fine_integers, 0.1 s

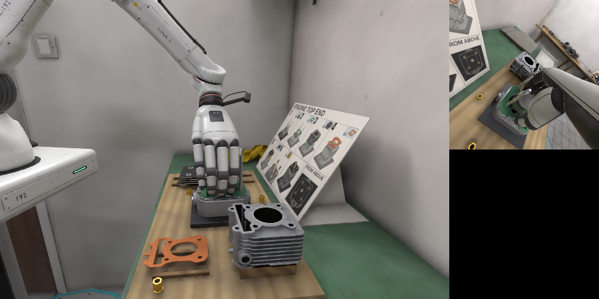R 577 149 897, -3 0 -100, 37 -93 -1, 60, tips 23 32 178, 30 111 178, 5 115 180, -18 120 173, -39 124 155. Base. Camera 686 -410 1144, -18 94 -28, 98 18 -1
57683,14868,89744,-30763,-5907,442,5954,2341,3195,17807,3025,11106,17830,512,11450,18005,-1764,12005,17268,-3936,12359,15502,0,0,0

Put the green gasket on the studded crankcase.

57662,14810,89723,-30767,-5887,438,5643,2345,3239,17808,3029,11100,17832,518,11441,18013,-1766,12054,17266,-3915,12372,15483,0,-1,-1
